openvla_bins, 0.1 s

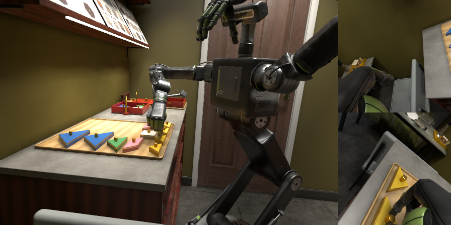R -40 95 926, -4 98 21, -14 21 -97, 1, tips 15 35 124, 16 58 125, 6 44 65, -9 41 58, -21 41 53. L 138 -208 601, -4 98 22, 93 -4 38, 96, tips 15 12 123, 21 -106 124, 4 -106 125, -13 -107 122, -28 -104 102. Base. Camera 1196, 4 -98 -22

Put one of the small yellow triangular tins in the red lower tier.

128 128 128 128 128 128 0 128 128 128 128 128 128 128 129 128 127 129 128 128 128 128 128 128 128 128 128 128 255 128 128 128 128 128 128 128 128 128 128 128 128 128 128 128 128 128 128
